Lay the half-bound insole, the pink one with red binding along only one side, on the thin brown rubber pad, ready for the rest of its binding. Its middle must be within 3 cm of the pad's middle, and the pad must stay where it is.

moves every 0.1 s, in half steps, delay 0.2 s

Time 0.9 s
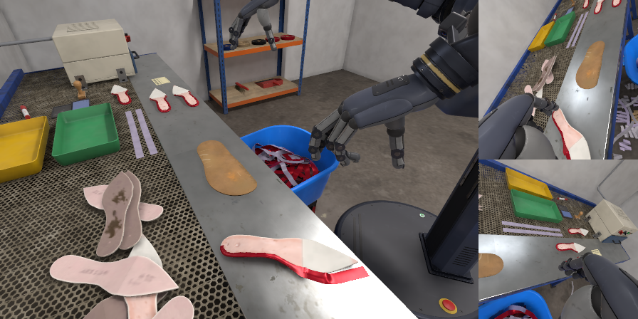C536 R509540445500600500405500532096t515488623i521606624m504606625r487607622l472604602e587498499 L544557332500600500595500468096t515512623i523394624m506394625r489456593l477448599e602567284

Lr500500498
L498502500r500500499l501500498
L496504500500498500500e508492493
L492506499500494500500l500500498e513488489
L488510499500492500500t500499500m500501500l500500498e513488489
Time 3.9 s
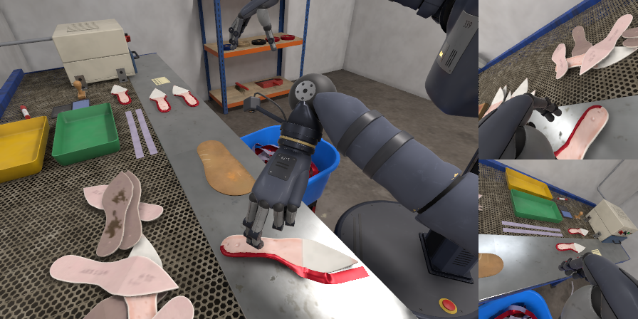C536 R509540445500600500405500532096t515488623i521606624m504606625r487607622l472604602e587498498 L511587326500600500553500585074t515496625i524406626m506407626r490460565l479461559e578558289

L500500500500474500500t500492500i500505500m500505500r500500498l500500499e474444498
L502500500500474500500t500504499i500499500m500499500r500500501l500500501e476450502
L502500500500476498500t500497500i500502500m500502500r500500499l500499500e478458503
L500500500502480498500t500505499m500497500r500500501l500500501e482464503
L500500500502482500500t500502499i500499499e486474505
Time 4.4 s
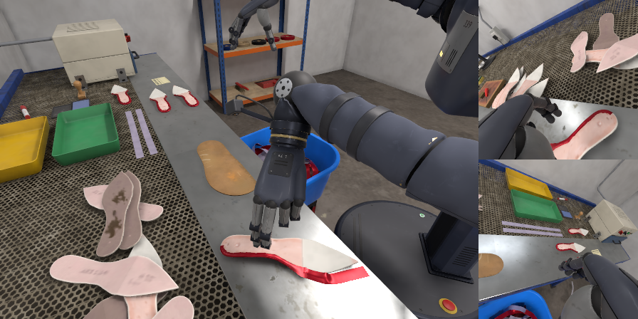C536 R509540445500600500405500532096t515488623i521606624m504606625r487607622l472604602e587498498 L511587326500600500529501596070t515494625i524407626m506411625r490460565l478461559e570543288

L500500500500486500500i500501499e488478505
L500500500500488500500t500501500i500501500
L500500500500492500500e492488505
L500500500500494500500
hold
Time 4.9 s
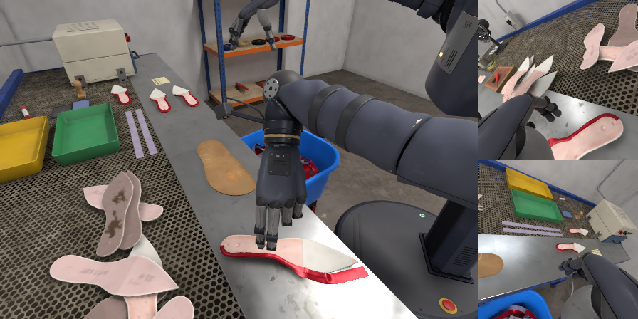C536 R509541445500600500405500532096t515488623i521606624m504606625r487607622l472604602e587498498 L511587326500600500515500599074t515497624i523409625m506409625r490460566l478461559e566536290

hold
L500504502t500499500m500501500
L500508502t500501500i500499500
L500514500t500495500i500502500m500503500
L500518498t500498500m500502500
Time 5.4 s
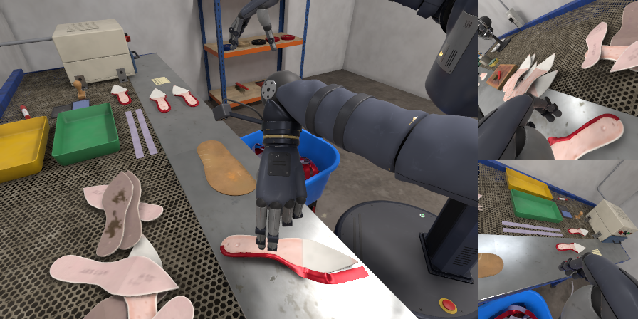C536 R509540445500600500405500532096t515488623i521606624m504606625r487607622l472604602e587498498 L511587326500600500513500599073t515497625i523409626m506409625r490460566l478461560e565535290

L500524498t500495500i500502500m500503500
L500526498t500487500i500506500m500507500r500500497l501500497
L500528498t500498500i501500500m500501500r499500500l501500500
L502530498t500492500i500504500m500505500r500500499l500500499
L502530498t500505500i501500500m500498500r500500502l500500502
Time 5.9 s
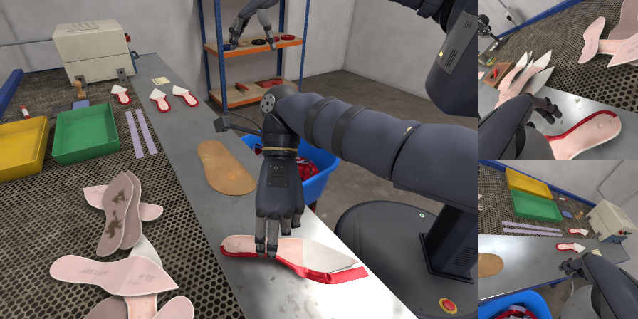C536 R509540445500600500405500532096t515488623i521606624m504606625r487607622l472604602e587498498 L511593326500600500513500599060t515489625i523413626m506415625r490460564l479461558e565536290

L500526498t500503500i500502500m501500500
L498524498m500499500
L498520498
L498516498
L500510500
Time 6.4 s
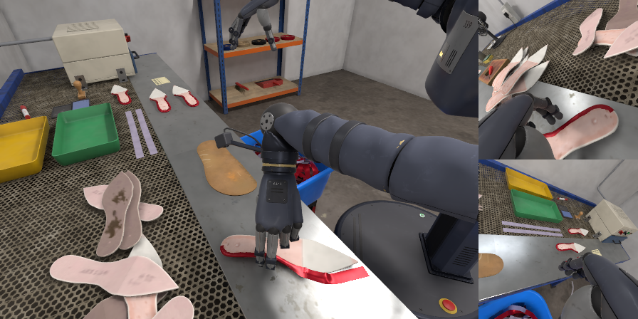C536 R509540445500600500405500532096t515488623i521606624m504606625r487607622l472604602e587498498 L511601325500600500513500599061t515491625i524415626m506415625r490460566l479461560e565539291

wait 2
L500500500
hold
Lt500497500i500503500m500503500
L500502502i500501500m500502500
L502504502t500492500i500503500m500504500r500500498l500500498
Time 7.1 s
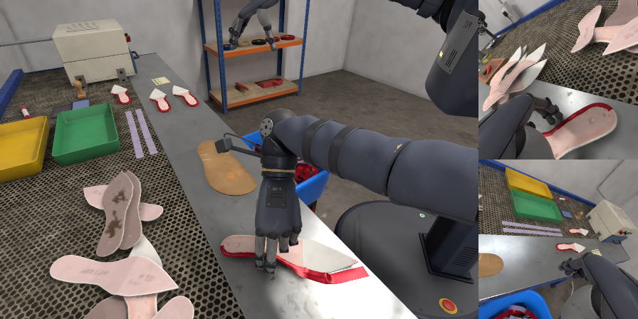C536 R509540445500600500405500532096t515488623i521606624m504606625r487607622l472604602e587498498 L510603325500600500513500599062t515491625i524415626m506415625r490460566l479461560e565540291

Lt500496500i500504500m500505500r499500500l501500500
Lt500496500m500505500r500500501
Lt500497500i500505500m500505500r500500501l500500501
Lt500496500i500505500m500505500
Lt500496500i500505500m500505500
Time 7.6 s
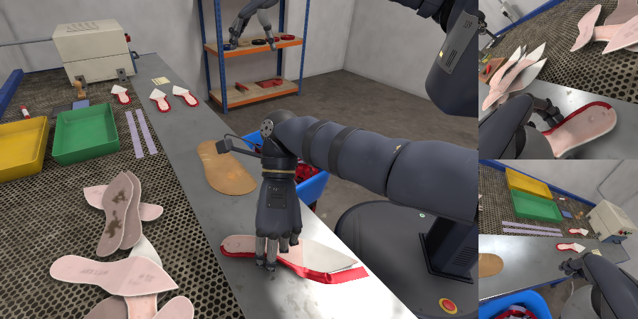C536 R509540445500600500405500532096t515488623i521606624m504606625r487607622l472604602e587498498 L511604325500600500513500599049t515485625i524420626m506421625r490460566l479461560e565540291

Lt500496500i500506500m500505500
Lt500501500i500506500m501500500
Li500506500m500499500
Li500506500
Lt500492499i500502499m500504499
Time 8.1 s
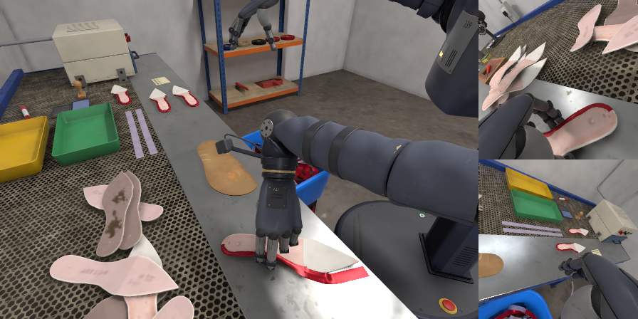C536 R509540445500600500405500532096t515488623i521606624m504606625r487607622l472604602e587498498 L511604325500600500513500599042t515483625i524428626m506425626r490460566l478461560e565540291

Lt501485498i499503499m500507499r500500497l501500498
Lt502481496i499505498m500509498
Lt502484497i499507498r500500497l501499497
Lt501489498i499510498m500506498r500500497l501500497
Li499510498r500500497
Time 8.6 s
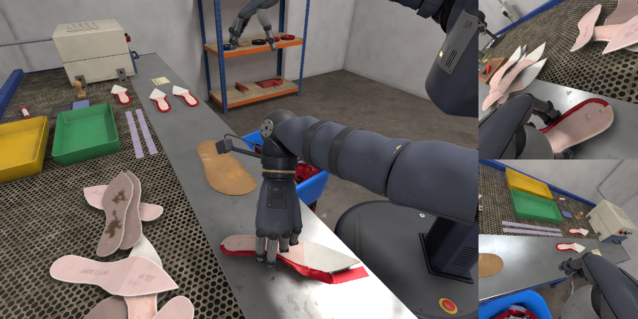C536 R509540445500600500405500532096t515488623i521606624m504606625r487607622l472604602e587498498 L511604325500600500513500599029t516474623i523430625m506431624r490460564l479461558e565540291

Lr500500497l500500498
Lt501489498m500502500r500500497l500500498
L500496500t501488497l500500498
L500494498t501487497i500508499r500499497l500499498
L500490500
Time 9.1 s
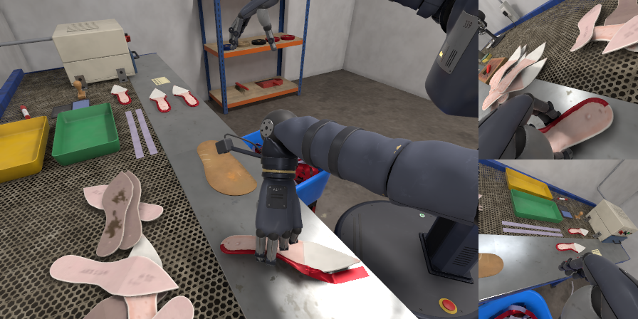C536 R509540445500600500405500532096t515488623i521606624m504606625r487607622l472604602e587498498 L511603325500600500513500599027t515475624i523433625m506434623r490460560l479461554e565540291

L500486502
L500482502i499509498r500499499l500499498
L498480500
L498480500
L500482500m500502499r499499499
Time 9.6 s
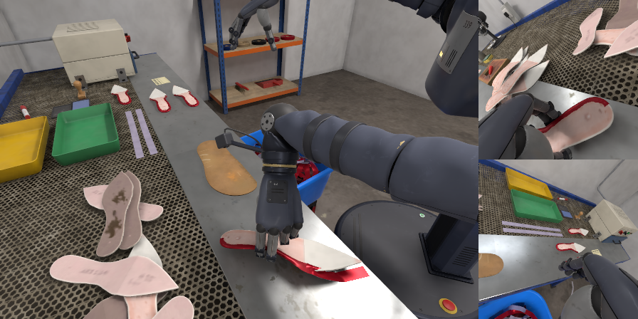C536 R509540445500600500405500532096t515488623i521606624m504606625r487607622l472604602e587498498 L511600325500600500513500599027t515475624i524433625m506434624r490459557l478459552e565539291

L502482500
L500484500
L500488500
L500492500
hold
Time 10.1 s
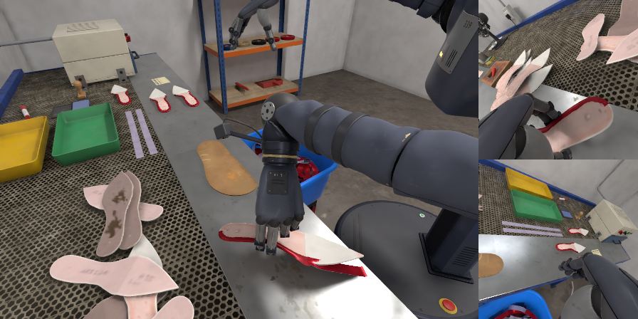C536 R509540445500600500405500532096t515488623i521606624m504606625r487607622l472604602e587498498 L511595325500600500513500599026t515475624i524433625m507435623r490458556l478459551e566538290

L500498500
hold
hold
hold
hold
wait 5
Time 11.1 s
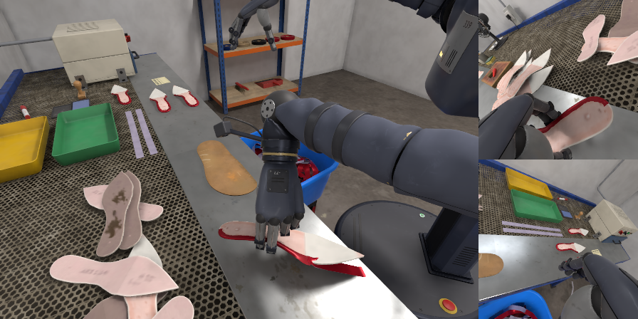C536 R509540445500600500405500532096t515488623i521606624m504606625r487607622l472604602e587498498 L511595325500600500513500599026t515475624i524433625m507435623r490458556l478459551e566537290

Lt503487497m499502500r500499499l500499500
hold
hold
hold
hold
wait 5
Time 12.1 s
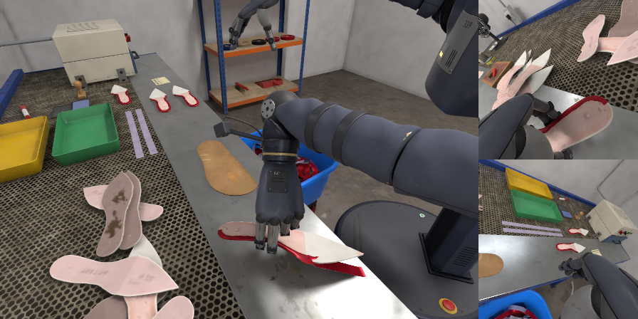C536 R509540445500600500405500532096t515488623i521606624m504606625r487607622l472604602e587498498 L511595325500600500513500599026t516475624i524433625m506435624r490457556l478458551e566537290

Lt501487497
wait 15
L498498502500502500500
L496498506500504500500
L493498511500506500500
L489496515500508498500t500487497
L487496519500510500500
L485498521500514500500
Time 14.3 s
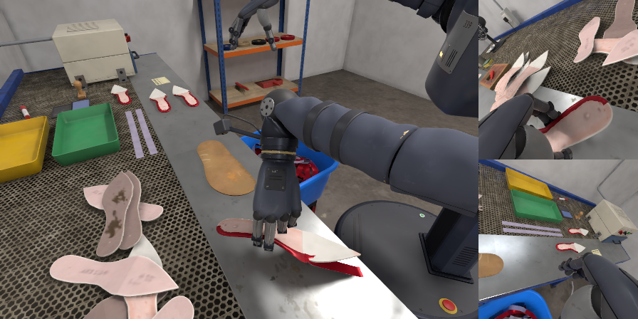C536 R509540445500600500405500532096t515488623i521606624m504606625r487607622l472604602e587498498 L509594327500600500516500599026t515475624i524433625m506435624r490457556l478458551e565538291

L482498525500516500500e485496513
L478496530500518500500
L476496534500520500500
L476496536498520500500
L474496538500522500500
